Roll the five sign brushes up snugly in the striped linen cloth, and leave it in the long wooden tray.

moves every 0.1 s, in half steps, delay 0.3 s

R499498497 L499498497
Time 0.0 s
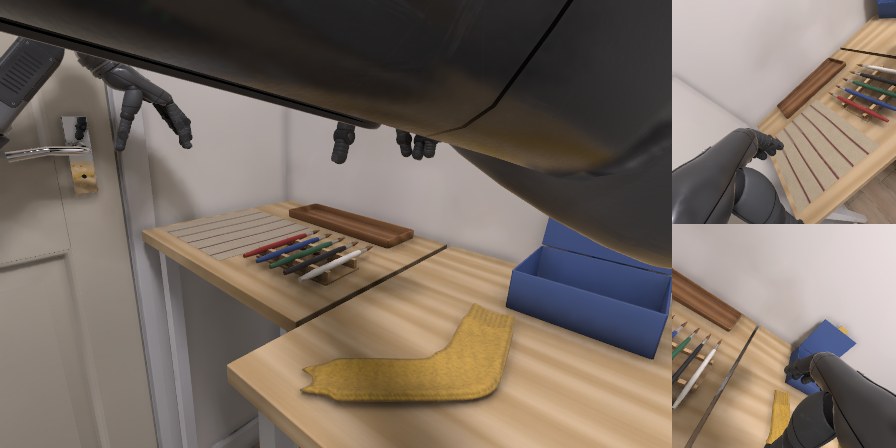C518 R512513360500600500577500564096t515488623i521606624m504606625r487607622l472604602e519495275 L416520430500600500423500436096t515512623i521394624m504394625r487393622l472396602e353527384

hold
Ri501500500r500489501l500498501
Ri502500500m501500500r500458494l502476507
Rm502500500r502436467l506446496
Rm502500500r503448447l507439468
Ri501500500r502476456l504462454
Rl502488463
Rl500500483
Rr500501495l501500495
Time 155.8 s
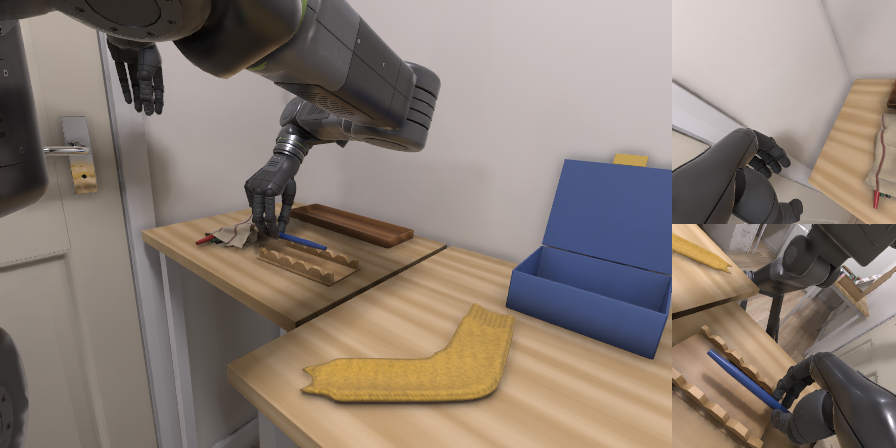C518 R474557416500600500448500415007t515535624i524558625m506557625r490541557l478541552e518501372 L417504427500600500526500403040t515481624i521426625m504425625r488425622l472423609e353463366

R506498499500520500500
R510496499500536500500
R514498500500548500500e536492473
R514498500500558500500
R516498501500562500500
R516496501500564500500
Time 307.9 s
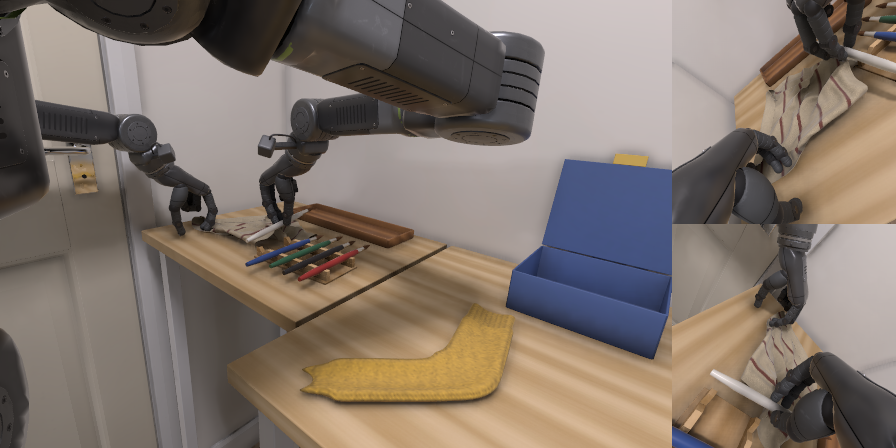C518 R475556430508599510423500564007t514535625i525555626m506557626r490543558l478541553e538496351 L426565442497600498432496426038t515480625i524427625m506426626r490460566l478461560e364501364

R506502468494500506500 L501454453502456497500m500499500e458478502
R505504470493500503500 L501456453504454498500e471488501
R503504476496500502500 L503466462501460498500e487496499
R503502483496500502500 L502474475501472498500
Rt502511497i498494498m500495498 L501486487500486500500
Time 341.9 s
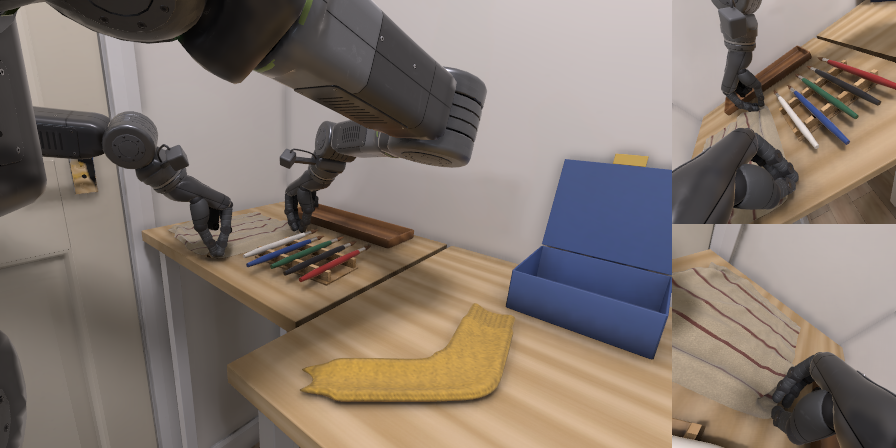C518 R483566449501600500437500577001t517540622i523555623m506557624r490540563l479539557e528504361 L448563407507600494432500427000t516456624i524450626m507452626r490457556l478458551e355506362

R518506513t498496502 L511500509
R512506507t498496501i501503501r500501501l500500501 L504500505
Rt498497501i500502501
Rr500500502l500499502
Rr500500502l500499502 L498498499
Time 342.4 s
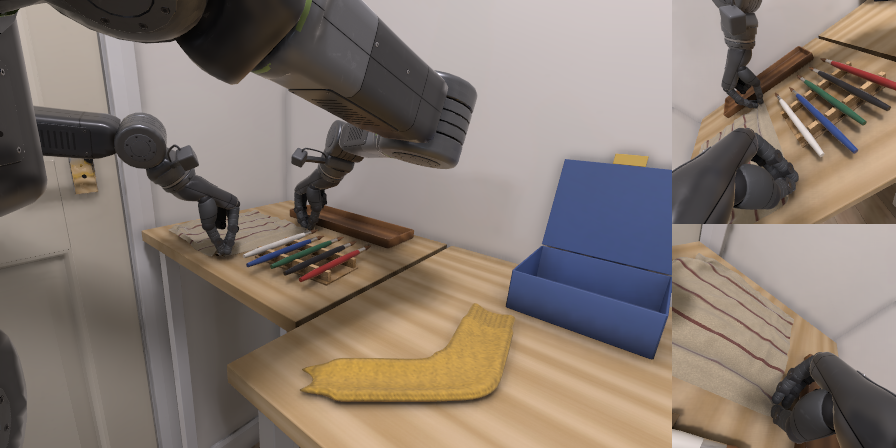C518 R487566454500600500437500577001t517540623i523554624m506557625r490541560l479540554e526504363 L451564410507600494432500427000t516456624i524450626m507452626r490457556l478458551e359506363

Rr500499502
Rl500500502
R504508498t497497501r500500502
L500500500
hold
L500500500
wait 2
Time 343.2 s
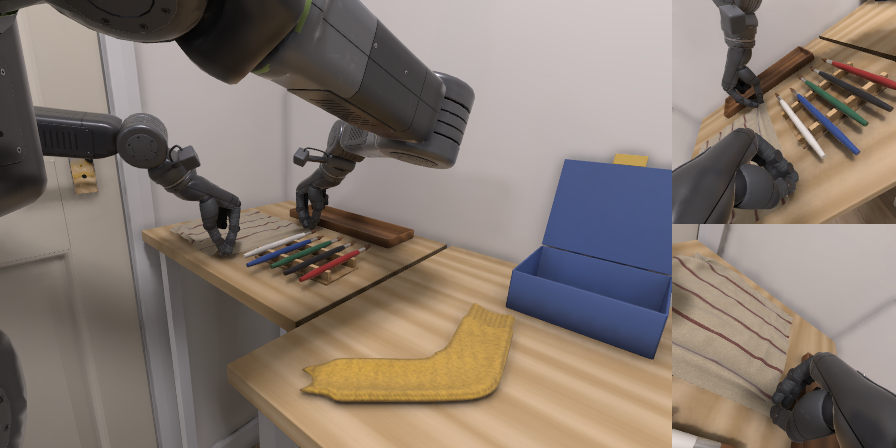C518 R488566454500600500437500577002t518539623i523554624m506557625r490541564l478539558e526504364 L451564410507600494432500427000t516456624i524450626m507452626r490457556l478458551e360506363

R504500498 Lt500489496i498506498m499506496r500500501l500500501
R504494498 L498496499t499500499i500497500m500495499r500501502l501501503
R504488498i501502501 L498490499t499514500i499487500m500485499r500502505l501502507
R499482497 L497480498t499506501i499498500m499496500r500502508l500502505
R497470493m500499500l501500501 L496468495502498501500t498508501i499496500m499494500l500501503e497478508
R494462487500496500500t500497500i500504500m500503500r500500501 L492458495502494501500t499503500i500499499m500498500r500501505l500500502
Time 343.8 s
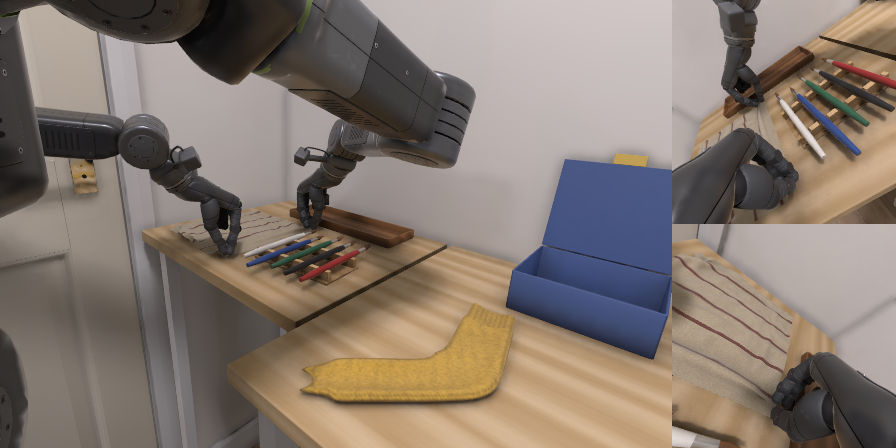C518 R489566454501600500437501577004t516537624i523555625m506557625r490541565l478539558e526504364 L451564410507600494432500427000t516456624i525448626m507450625r490458557l479459553e360506363

R492460471500492500500t500496500i500505500m500505500 L481450493502482504500t500508500i500491500m500491500r500500502
R488466452500486500500t500498500i500503500m500503500l500500501 L470446488503468507500t500501500i500498500m500499500l500500502
R482472432500482500500t500496500i500504500m500504501 L457442485504456509500t500504500i500495500m500496500
R477476420497478501500 L452442482505446508500t500501500i500499500m500499500
R477482417497480501500t500497500i500503500m500503500 L446444485505440508500t500508500i500492500m500492500
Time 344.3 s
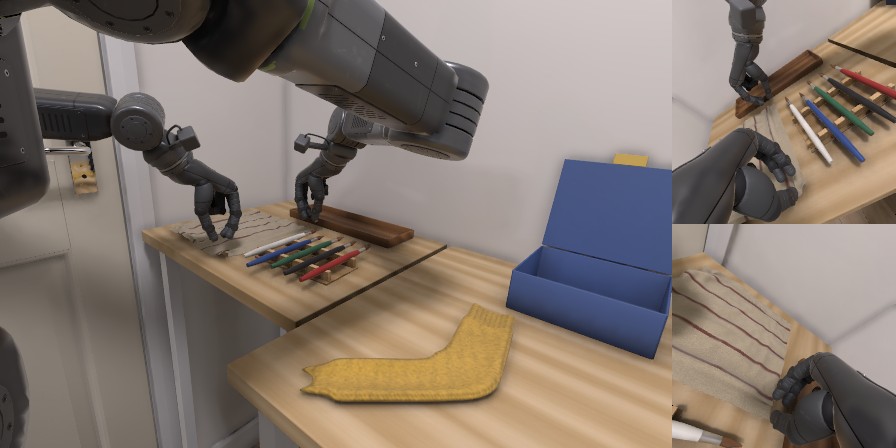C518 R488559451501600500434501575012t515534624i524560625m506560625r491541565l479539559e528501362 L449556410506600495438500422015t515468625i524438626m506438625r490460566l478460558e357501364

R476488421499484502500 L447446486503440507500t500511500i500490500m500489500e500470507
R475496427 L449448491501440506500m500491500e505470508
R473502434 L450452492501440503500e510474506
R473504438 L452454493499442502500i500498500e511480505
R475502442 L454458495499446502500e510468506
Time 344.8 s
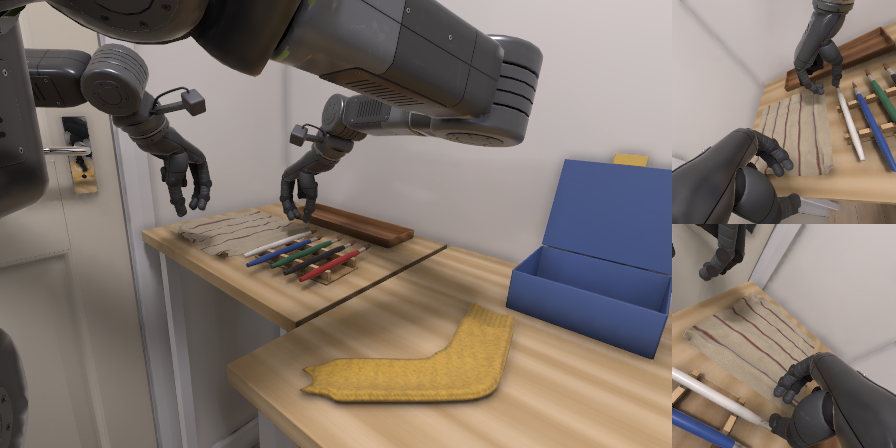C518 R483555433501600500424500564019t515530624i524564625m506564625r491541566l479539560e538497352 L437542407501600500479500402032t515476625i524430626m506430625r490459566l478461559e353495365

R479502454 L465466495499458502500e510460506
R485500467 L476476497499472502500e508468505
R492498483 L488486497499486502500e508484503
Le504496500
hold
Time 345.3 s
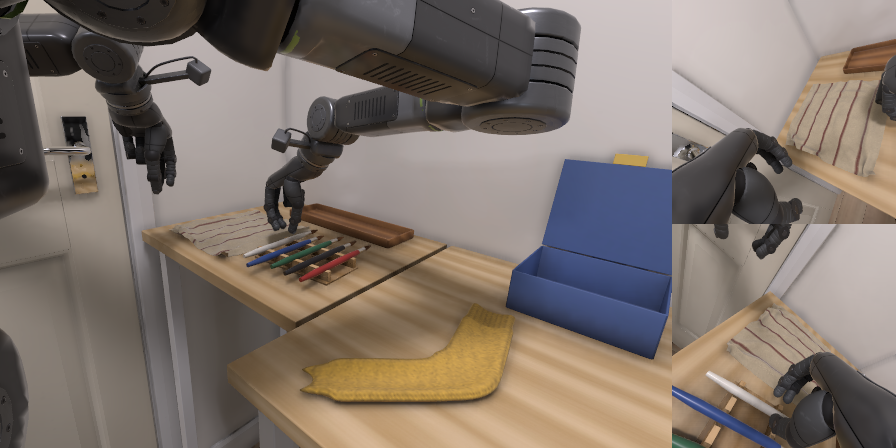C518 R477556420501600500423501564019t515530624i524564625m506564625r491541566l479539560e542493345 L427533406500600500522500402038t515480625i524427626m506427625r490459566l478461559e353488367

hold
hold
hold
R497514498500498500500
R495528497500496500500
R493540496
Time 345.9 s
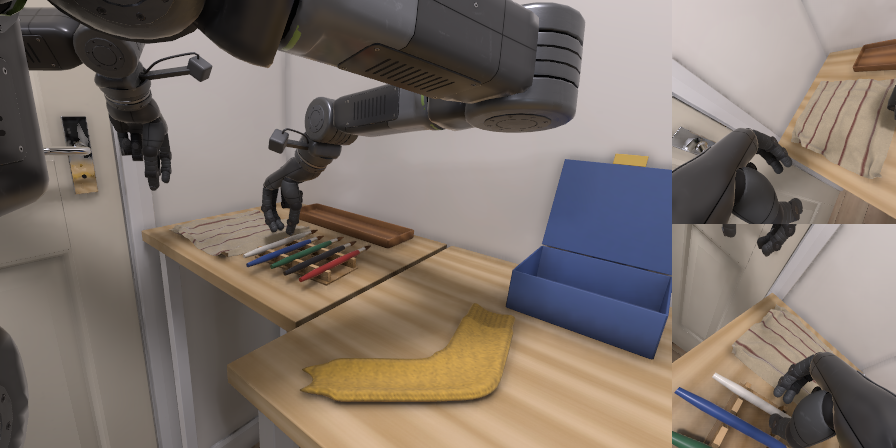C518 R477556418500600500423501564019t515530624i524564625m506564625r491541566l479539560e543492345 L426532406500600500526500403038t515480625i524427626m506427625r490459566l478461559e354486367

R493536496500496500500
R495524497
hold
hold
Rt500503500i500497500m500498500
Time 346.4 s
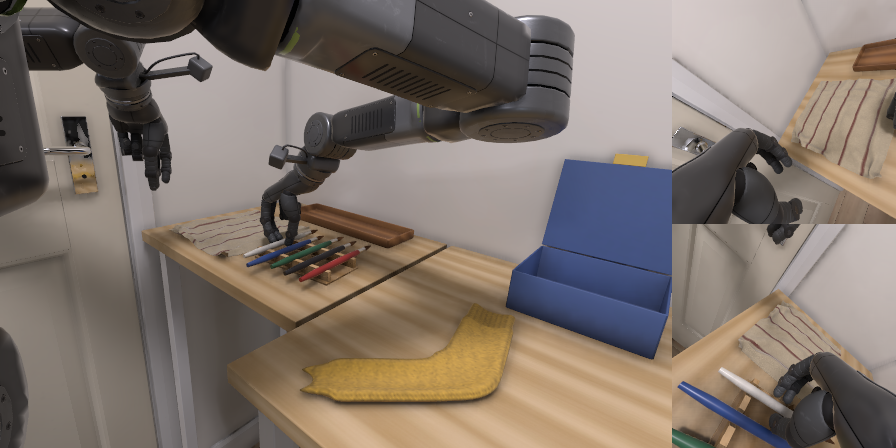C518 R476563418500600499422501562019t515530624i524564625m506564625r491541566l479539560e542495346 L426532406500600500525500403038t515480625i524427626m506427625r490459566l478461559e354486367

Rt500505500i500495500m500496500
Rt500505500i500495500m500496500
Rt500505500i500494500m500495500
Rt500504500i500494500m500495500
Rt500504500i500494500m500495500
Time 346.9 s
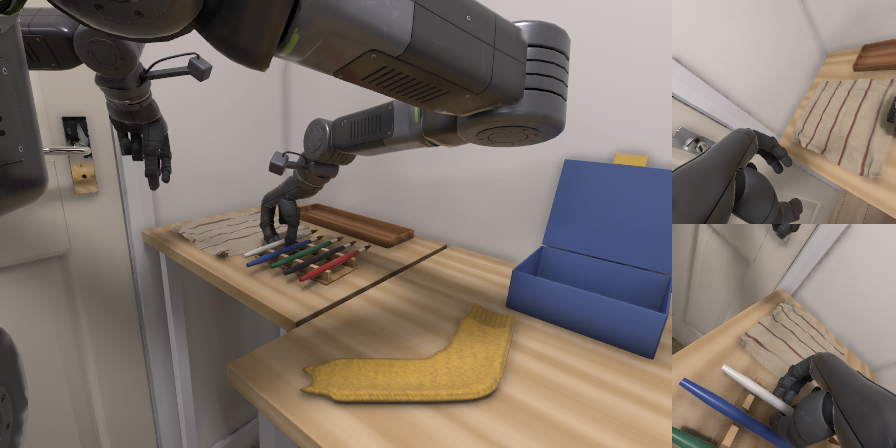C518 R476564418500600499422501562015t515532624i524561626m506562625r491541566l479539560e541495346 L426532406500600500525500403038t515480625i524427626m506427625r490459566l478461559e354486367

Rt500499500i500499500m500495500
Rm500495500
Rt500501500i500498500m500499500
Rt501507498i499495499m500499499r500500499l500500499
Rr499500497l500500497
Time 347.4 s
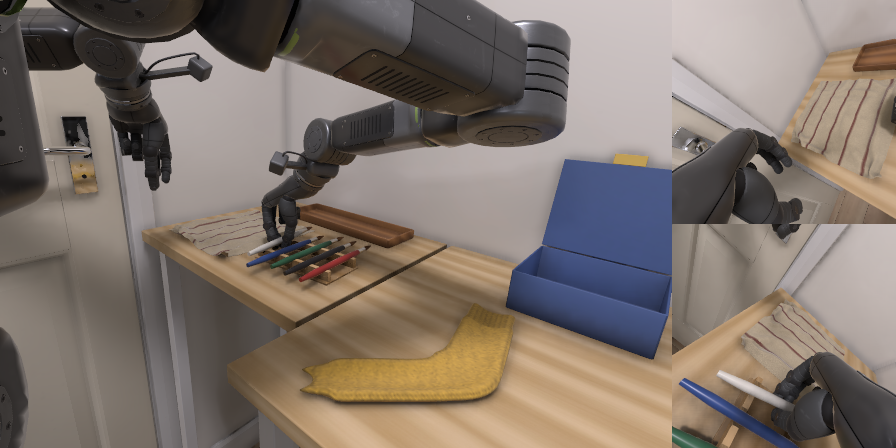C518 R476564418500600499422501562003t515537625i524554626m506555625r491541566l479539560e541495346 L426532406500600500525500403038t515480625i524427626m506427625r490459566l478461559e354486367

Rt501506498i499496498
Rr500500497
Rr500500497l501500498
Rl501501498
Rr500501498
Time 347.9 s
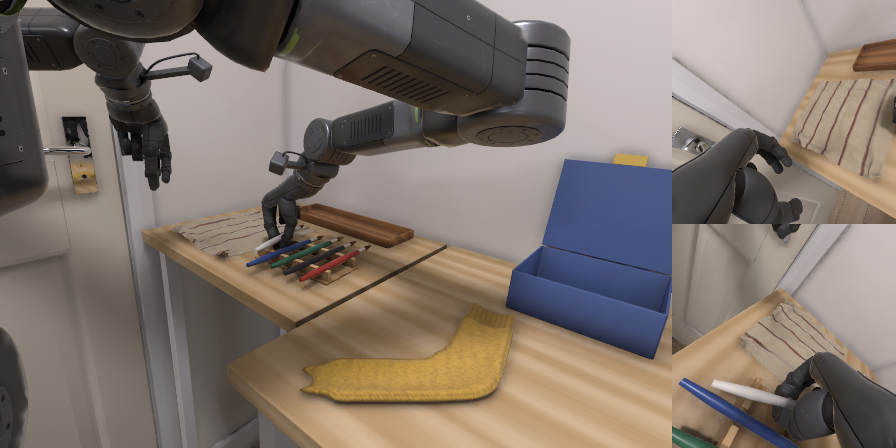C518 R476564418500600499422501562000t515541623i523551625m506553625r490541563l479539557e541495346 L426532406500600500525500403038t515480625i524427626m506427625r490459566l478461559e354486367

Rl500501499
R499498497501502498500
R499498497500506500500
R498498496500510500500
R498498499500512500500
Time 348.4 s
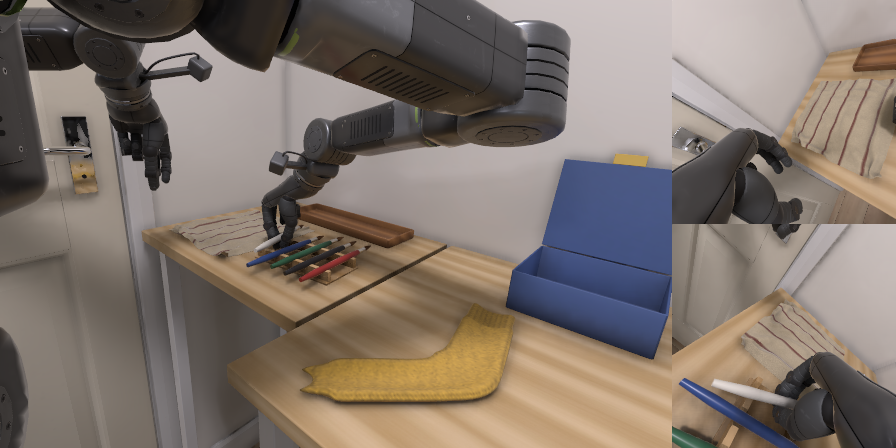C518 R476564418500600499422501562000t515541623i524551625m507553625r490541560l479541555e541495346 L426532406500600500525500403038t515480625i524427626m506427625r490459566l478461559e354486367

R498498499500514500500
R499498497500514500500
R498498496500514500500
R499498497501512498500
R499498497501510498500
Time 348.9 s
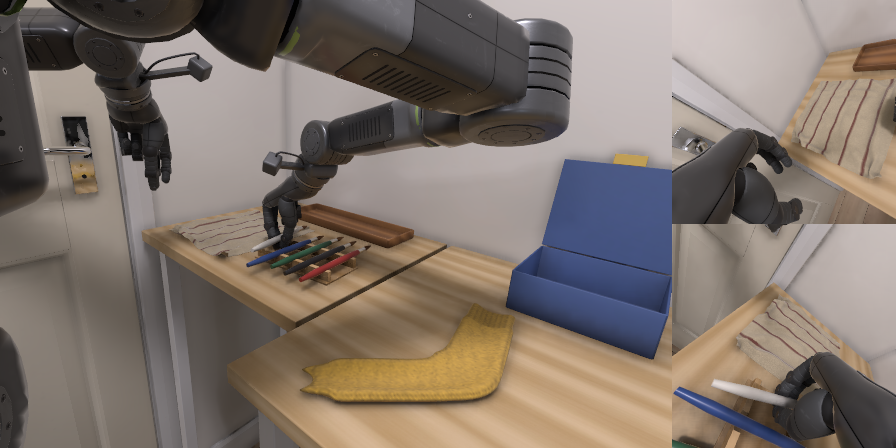C518 R476564418500600499428501569000t515541623i524551625m507553625r490541560l479541555e542495345 L426532406500600500525500403038t515480625i524427626m506427625r490459566l478461559e354486367

R499498497t500501500i500499500
Rt500499500i500499500
Ri500501500m500501500
Rt500498500i500502500m500502500
Rt500498500i500503500m500503500
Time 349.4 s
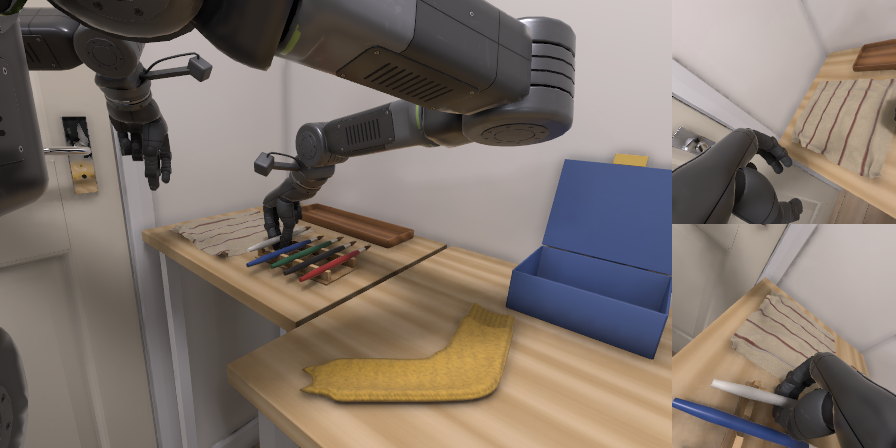C518 R476564418501600499433501574000t515541623i524552625m507553625r490541560l479541555e542495345 L426532406500600500525500403038t515480625i524427626m506427625r490459566l478461559e354486367

Rt500491500i500510500m500509500r500500502l500500502
Rt500491501i500510500m500509501r500500503l500498503
hold
Rr500500502l501499503
Rr500500502
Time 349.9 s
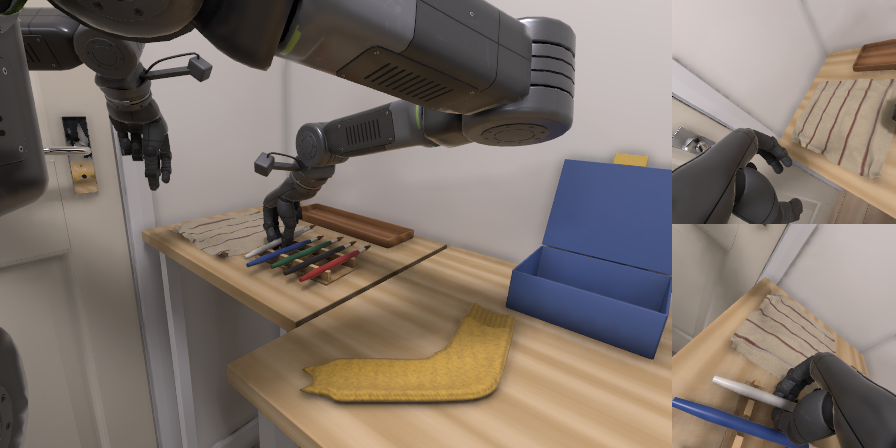C518 R476564418501600499433501574008t515535623i524558625m507559624r490541561l478541556e542495345 L426532406500600500525500403038t515480625i524427626m506427625r490459566l478461559e354486367

Rt500498500i500501500
Rr500500502l500500501
Rr500499501
hold
Rt500499501r500499501
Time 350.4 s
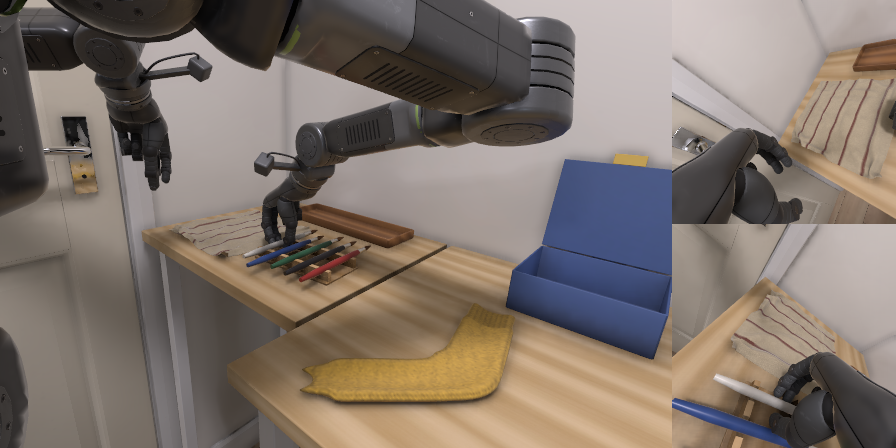C518 R476564418501600499433501574018t515531624i524563625m507563625r490541565l479539559e542495345 L426532406500600500525500403038t515480625i524427626m506427625r490459566l478461559e354486367

hold
R497494498500490500500
R496492500502482501500
R493488500502476501500
R493488500502476501500
R496490500500482500500
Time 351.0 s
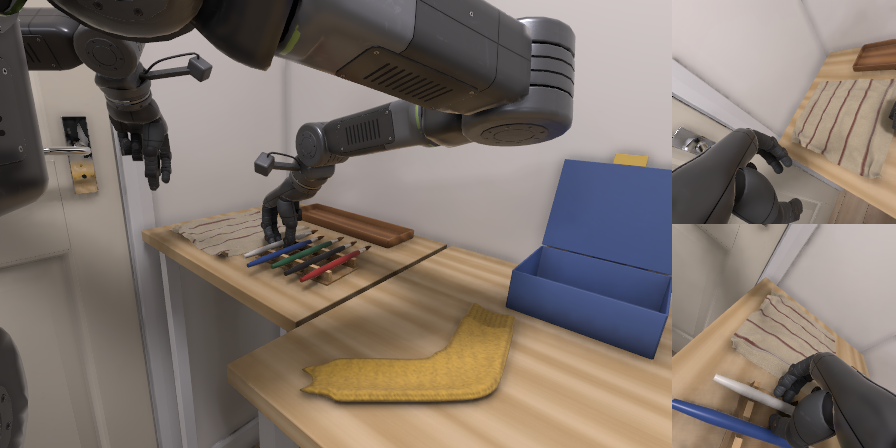C518 R476564418501600499432501573019t515530625i524564625m507563625r490540566l479539560e542495345 L426532406500600500525500403038t515480625i524427626m506427625r490459566l478461559e354486367

hold
hold
Rt500505500i500498501m500497500
Rt500507500i500496501m500495500
Rt500507499i500495500m500495500
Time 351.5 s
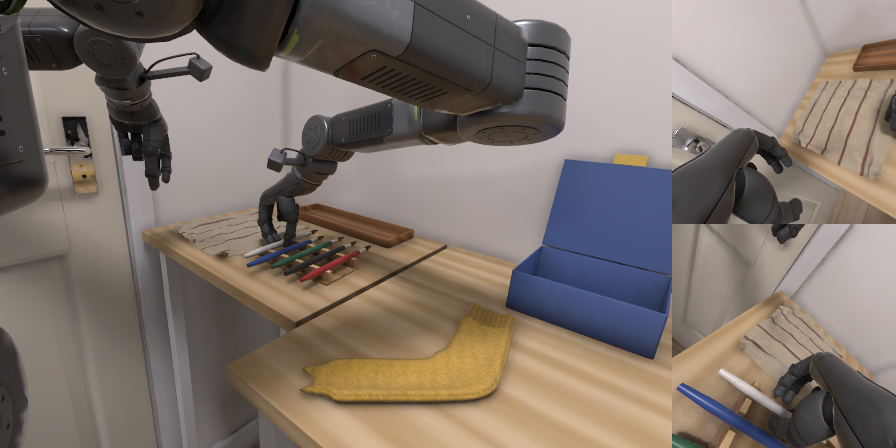C518 R475563418501600500421500561020t515529625i524564625m507563625r490540566l479539560e541495346 L426532406500600500525500403038t515480625i524427626m506427625r490459566l478461559e354486367

Rt500501499i500493499m500494499
Ri500493500m500494500
Rt500502500i500499500m500499500
Rt501508498i499500499m500499499r500500498l500500499
Rr500500497l500500497
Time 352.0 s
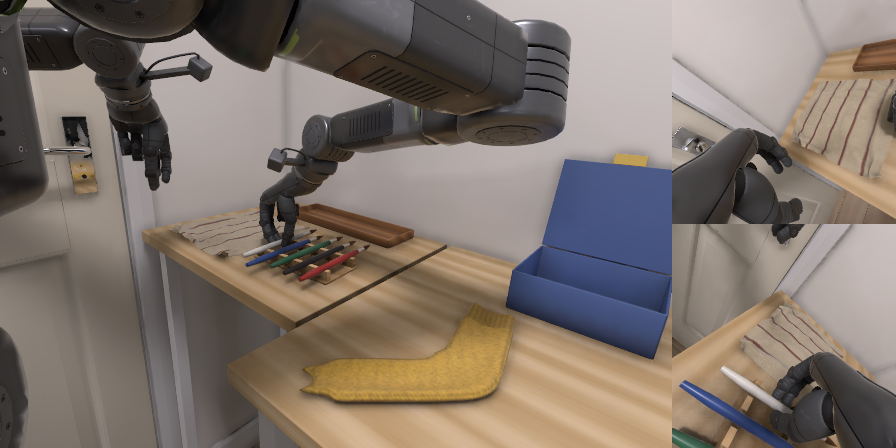C518 R475563418501600500421500561010t515534625i524559626m507559626r490540566l479539560e541495346 L426532406500600500525500403038t515480625i524427626m506427625r490459566l478461559e354486367

Rt501509498i499498499m499497499
Rt500507499m499496499r500500497
Ri500496499r500500497l501501498
Rm500496498
hold
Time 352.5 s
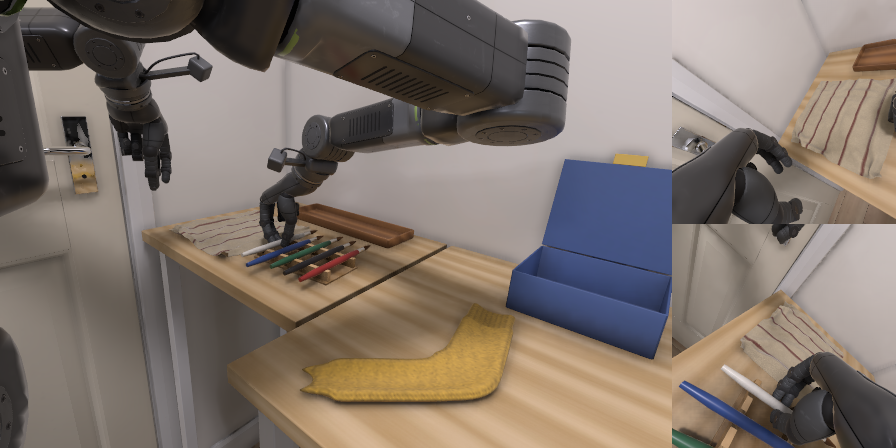C518 R475563418501600500421500561009t515535624i523559625m507558626r490540564l479539557e541495346 L426532406500600500525500403038t515480625i524427626m506427625r490459566l478461559e354486367

Rr499501499l500501499
R497494498
R496486500
R491478506500502500500e497494508
R482474517e491498518
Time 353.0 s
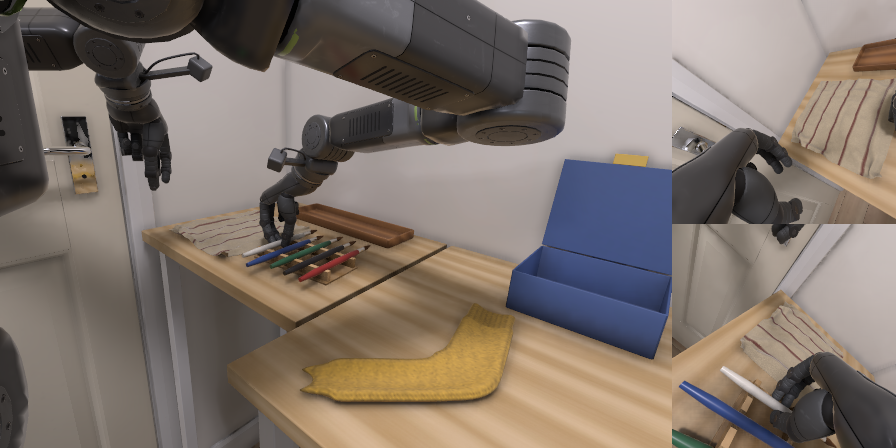C518 R475563418501600500421500561008t515535625i524558625m506557625r490540561l479540555e541495346 L426532406500600500525500403038t515480625i524427626m506427625r490459566l478461559e354486367

R466478535500504500500
R451488555500506500500
R442498565500508500500
R438504568501508498500
R447506559503508499500
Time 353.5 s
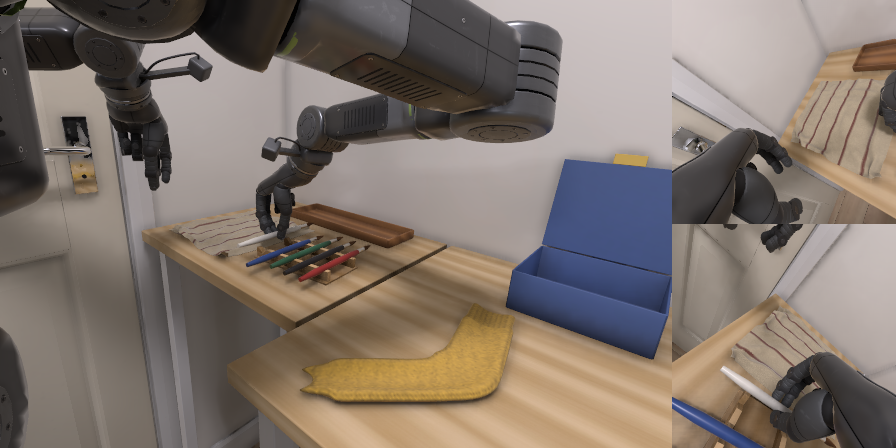C518 R472559422500600500422501563008t515535625i524558625m506557625r490541560l479541555e540495349 L426532406500600500525500403038t515480625i524427626m506427625r490459566l478461559e354486367

R461504544503506499500
R478500524
R490498508500502500500
hold
R499498497
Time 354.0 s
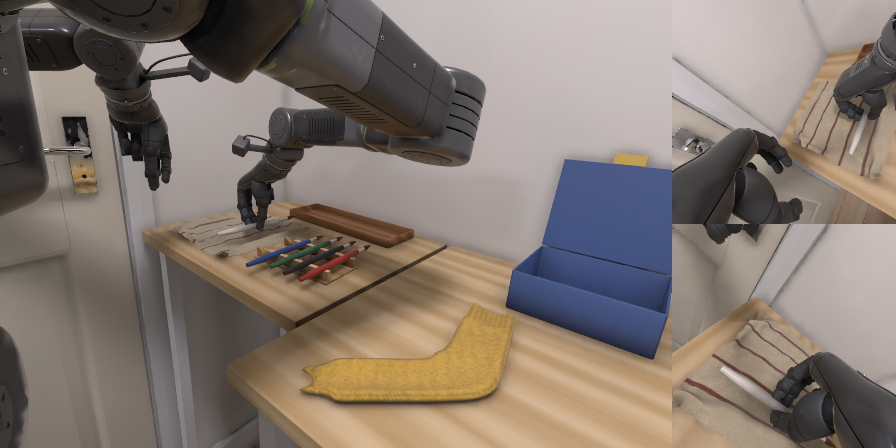C518 R460560437501600500426501567008t515535625i524558625m506557625r490541560l479541555e527504362 L426532406500600500526500403038t515480625i524427626m506427625r490459566l478461559e354486367

hold
R497498498
R497508498
R497518501
R497526501
R496524502t500506498i499498499m500498499
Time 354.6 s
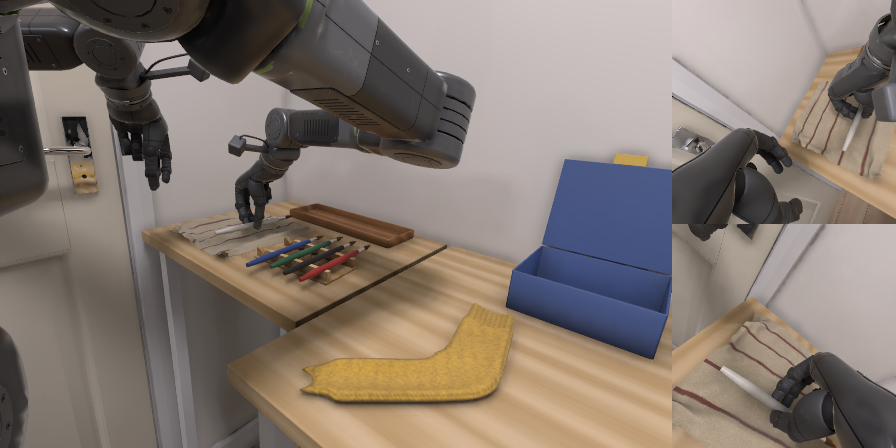C518 R459560438501600500427501568008t515535625i524558625m506557625r490541560l479541555e526504363 L426532406500600500525500403038t515480625i524427626m506427625r490459566l478461559e354486367

R496514500t500502500i500499500m500499500
Rt500499500i500501500m500501500
R499498497t500499500i500501500m500501500
Rt500498500i500502500m500502500
Rt500497500i500503500m500502500
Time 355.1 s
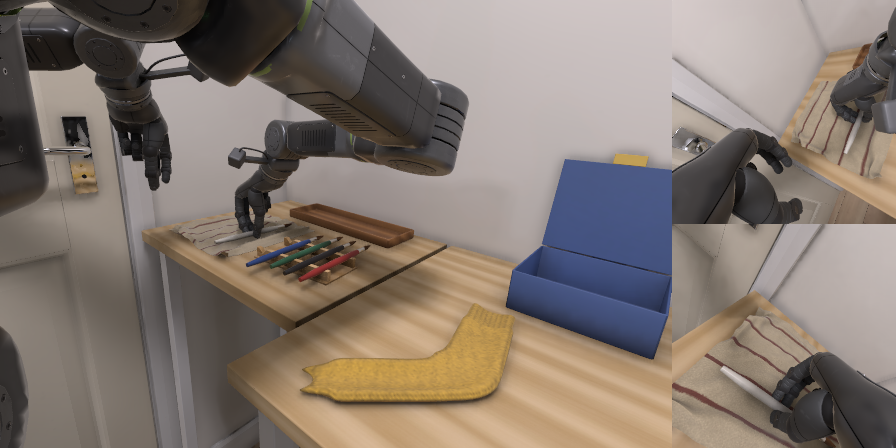C518 R458565439500600500427501568009t515534625i524558625m507558626r490541560l479541555e524507364 L426532406500600500525500403038t515480625i524427626m506427625r490459566l478461559e354486367

Rt500494500i500505500m500505500r500500501l500500501
Ri500503500m500504500r500500502l500500502
Rt500495499r500501503
Rr500501503l500500502
R499496497t501499499r500500502
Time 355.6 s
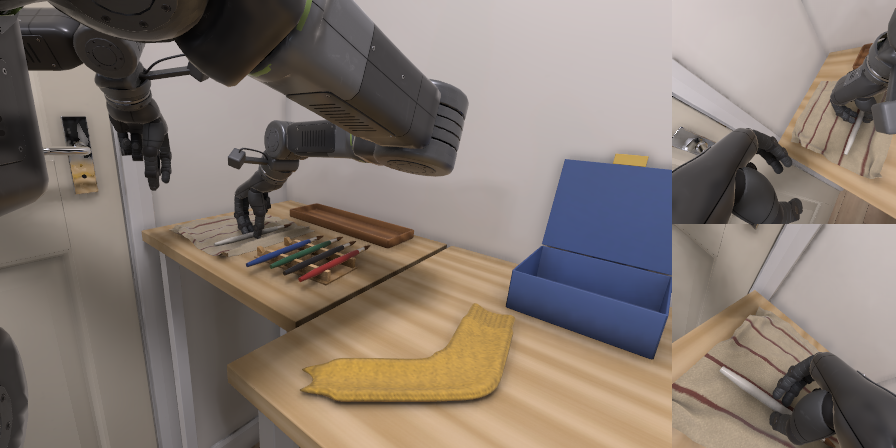C518 R458565439501600500427501568015t515532625i524562625m507561626r490541560l478541555e525507364 L426532406500600500525500403038t515480625i524427626m506427625r490459566l478461559e354486367

R499490497t500502500r500500502l500500501
R499480497
R505466489r500499501l500499501
R513458475500498500500r500499501
R532458454500496500500
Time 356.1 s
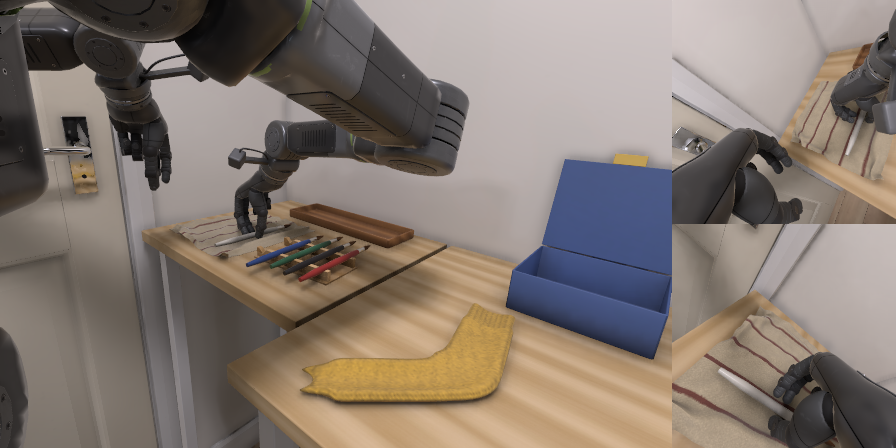C518 R458565438501600500427501568021t515528624i524563625m507564626r490541564l478541558e525506363 L426532406500600500525500403038t515480625i524427626m506427625r490459566l478461559e354486367

R545464436500494500500l501500501
R557474420500494500500l501500501
R562482414500494500500
R561490415500494500500l501499501
R555494424500492500500i500501500
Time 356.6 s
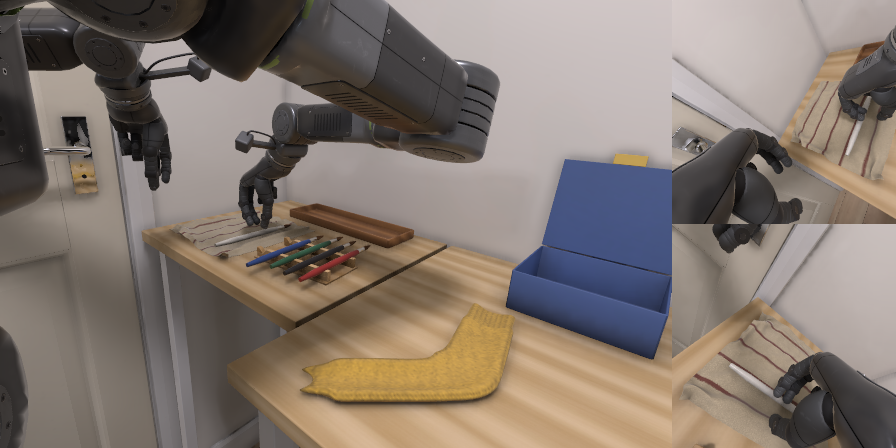C518 R464557431501600500425501566019t515530624i524563625m507564626r490540565l478540559e532501357 L426532406500600500525500403038t515480625i524427626m506427625r490459566l478461559e354486367

R542496441
R528496459
R511496479497498501500
R504498490
hold
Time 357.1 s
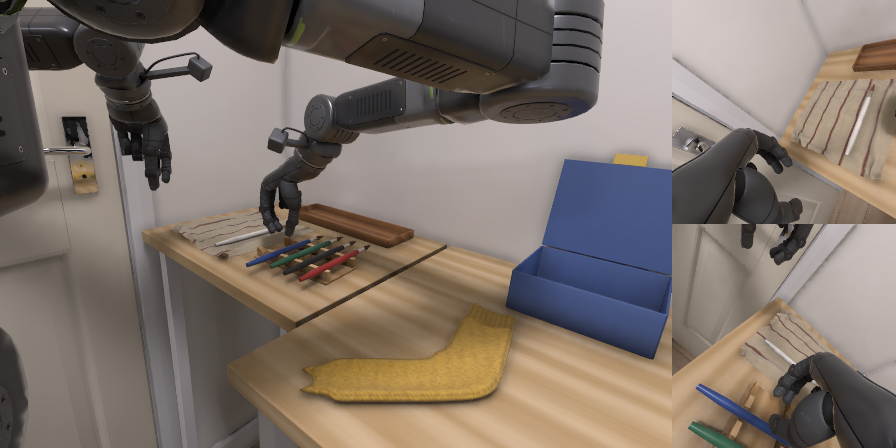C518 R478555413501600501422500562019t515530624i524564625m507564626r490540566l479539560e545489341 L426532406500600500525500403038t515480625i524427626m506427625r490459566l478461559e354486367

hold
hold
R498512499
R498528499
R498540499
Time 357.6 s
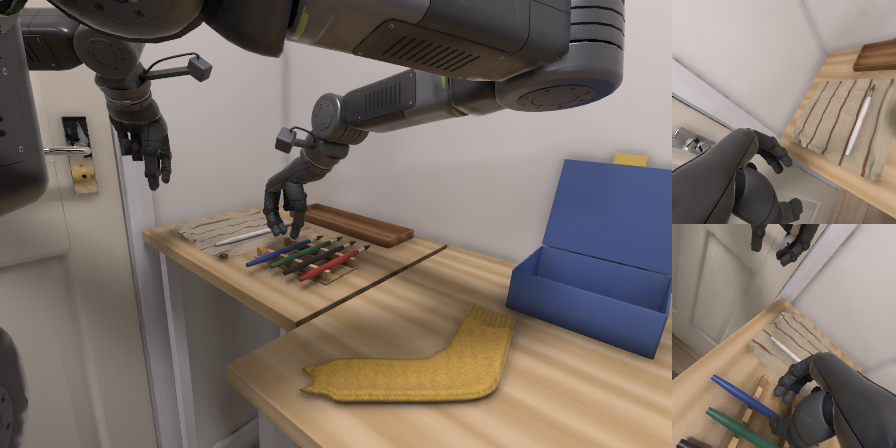C518 R480555410500600500421501562019t515530624i524564625m507564626r490540566l479539560e546486339 L426532406500600500525500403038t515480625i524427626m506427625r490459566l478461559e354486367

R498538499
R497524498
hold
hold
Rt500502500i500497500m500496500
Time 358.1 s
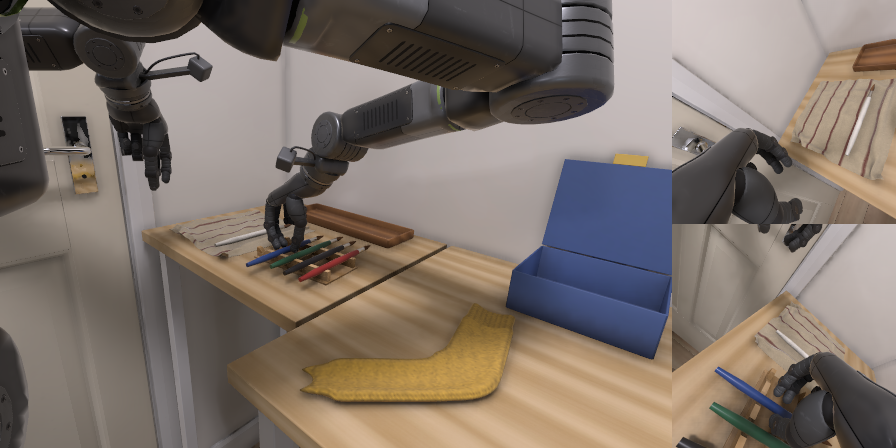C518 R479562410500600499421501562019t515530624i524564625m507564626r490540566l479539560e546489340 L426532406500600500525500403038t515480625i524427626m506427625r490459566l478461559e354486367

Rt500505500i500495500m500494500
Ri500495500m500494499
Rt500504500i500494500m500494499
Rt500499500i500494500m500494500
Ri500494500m500499500
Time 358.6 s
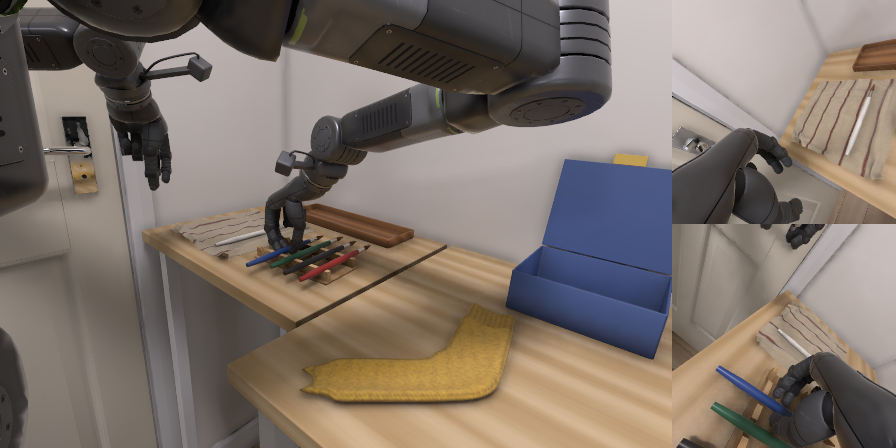C518 R479563410500600500421501562013t515532624i524561626m507559626r490540566l479539560e545490340 L426532406500600500525500403038t515480625i524427626m506427625r490459566l478461559e354486367

Rt501504499i499499499m499499499l500500499
Rt501509498i499500499m499499498r500500498l500500498
Rr500500497l500500497
Ri500498499m500497499
Rr500500497l501500497
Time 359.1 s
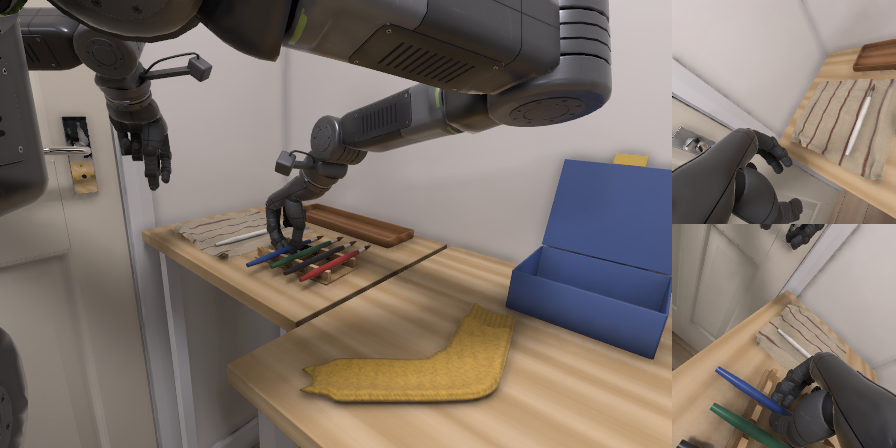C518 R479563410500600500421501562009t515532625i524556626m506556625r490540566l479539560e545490340 L426532406500600500525500403038t515480625i524427626m506427625r490459566l478461559e354486367

hold
Rr500501498l500501498
hold
R497492501
R496484502
R488474511498500496500
R477470526494502491500e484514533
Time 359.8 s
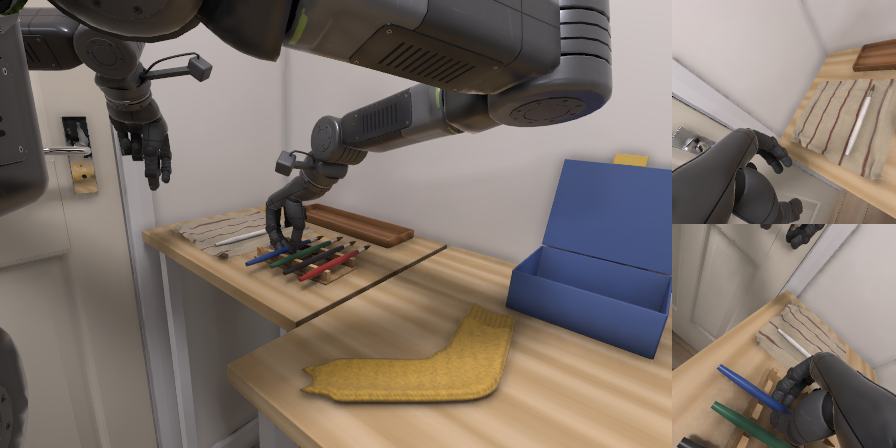C518 R479563410500600500421501562008t515534624i524557625m506557625r490541561l479540555e545490340 L426532406500600500525500403038t515480625i524427626m506427625r490459566l478461559e354486367

R461476547486504484500e460536567
R447488566480504476500e435550596
R435496580476506471500
R432502585475506468500
R432504585475508468500
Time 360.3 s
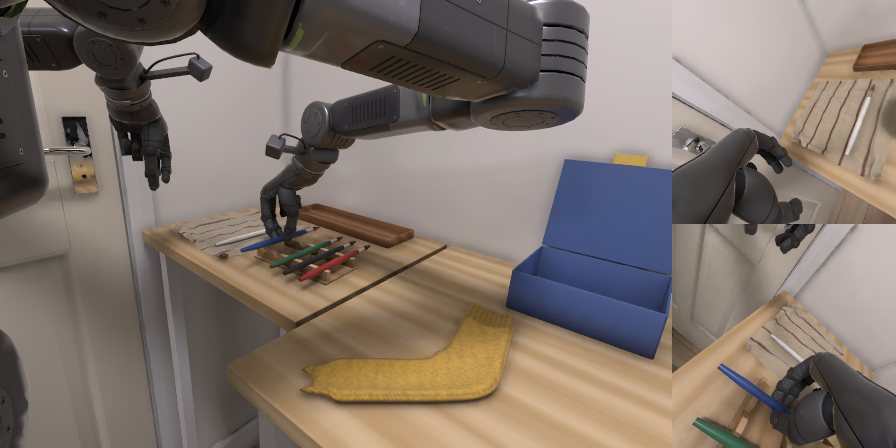C518 R476558415506600495422507562008t515534624i524557625m506557626r490541561l478540555e542493346 L426532406499600500525500403038t515480625i524427626m506427625r490459566l478461559e354486367

R434504582475506468500
R444502566479506473500
R458500547484504480500
R476500527491502487500
L500498496
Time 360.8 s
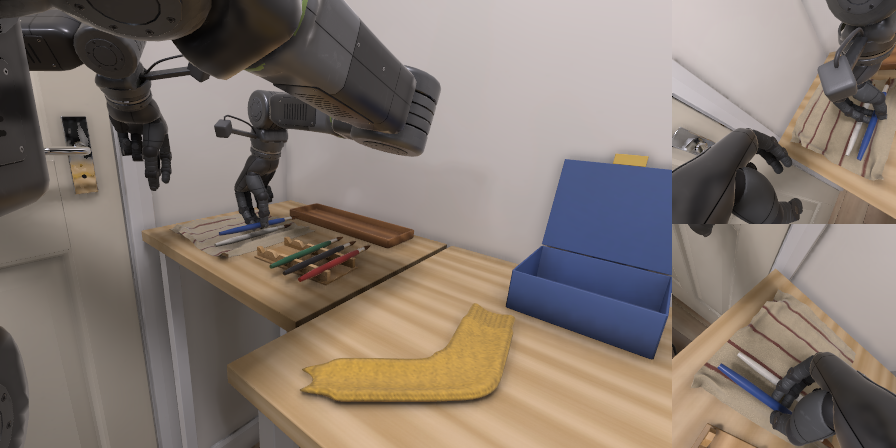C518 R462559435529592473431539561008t515534624i524557625m506557626r490541561l478540555e514502374 L426532406500600500526500403038t515480625i524427626m506427625r490459566l478461559e354486367

hold
hold
Rt499506498r500501499
R498500499
R496508500
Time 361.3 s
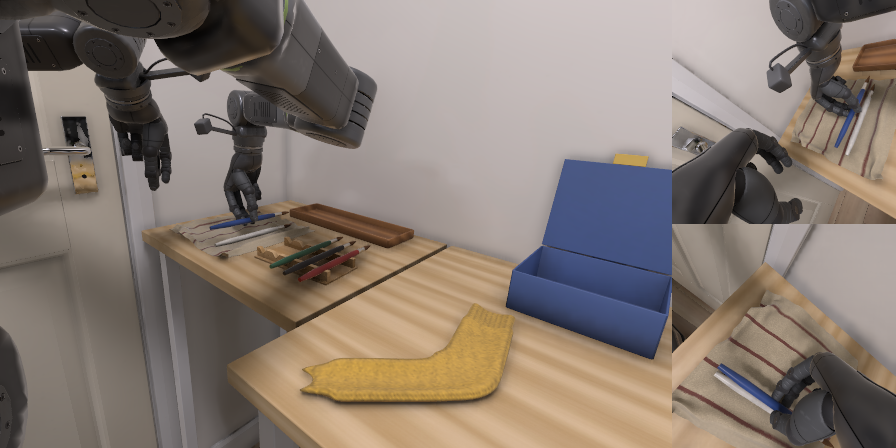C518 R456559441537586465437551559008t515534624i524557625m506557626r490541561l478540555e500501382 L426532406500600500525500403038t515480625i524427626m506427625r490459566l478461559e354486367

R496518500
R496524500
R497526501t500504499i499498500m500497499
Rt500501500i500499500m500499500
R498504499t500499500i500501500m500501500
